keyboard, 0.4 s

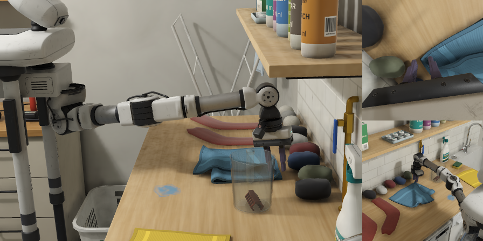R 266 585 1532, 13 99 -5, -93 14 35, 29. Camera 628, -1 27 96, 100 4 0

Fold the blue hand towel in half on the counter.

> a47 r39 w14 q11 j1 z6
